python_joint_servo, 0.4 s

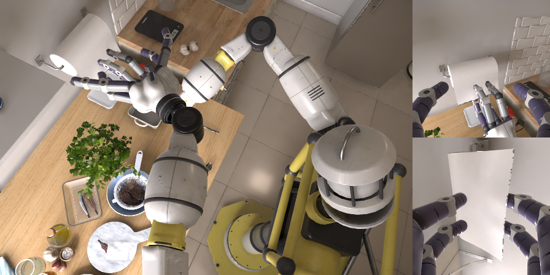R joints 106 33 -125 102 -19 -81 -56, 994 -279 261, 94 -9 34, 33 -4 -94, 54, tips 29 -38 235, 29 42 234, -29 42 234, -29 -42 234. L joints 128 14 -101 97 -134 47 -3, 837 -181 496, 85 -50 -17, -50 -86 0, 202, tips 29 159 208, 29 -164 206, -29 -80 235, -29 80 235. Torso joints 524. Camera 462 322 1295, 4 -40 -91, -93 -35 11
right.servo_j([1.854, 0.568, -2.183, 1.779, -0.326, -1.421, -0.984])
right.gripper.move(0.054)
right.move_thumb(0.029, -0.038, 0.235)
right.move_index(0.029, 0.042, 0.234)
right.move_middle(-0.029, 0.042, 0.234)
right.move_ring(-0.029, -0.042, 0.234)
left.servo_j([2.239, 0.238, -1.762, 1.684, -2.334, 0.829, -0.057])
left.gripper.move(0.202)
left.move_thumb(0.029, 0.159, 0.208)
left.move_index(0.029, -0.164, 0.206)
left.move_middle(-0.029, -0.080, 0.235)
left.move_ring(-0.029, 0.080, 0.235)
torso.move(0.524)

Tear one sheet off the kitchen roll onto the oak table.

right.servo_j([1.848, 0.570, -2.184, 1.788, -0.332, -1.432, -0.984])
right.gripper.move(0.039)
right.move_thumb(0.029, -0.030, 0.235)
right.move_index(0.029, 0.034, 0.234)
right.move_middle(-0.029, 0.034, 0.234)
right.move_ring(-0.029, -0.034, 0.234)
left.move_index(0.029, -0.163, 0.206)
left.move_middle(-0.029, -0.081, 0.235)
left.move_ring(-0.029, 0.081, 0.235)
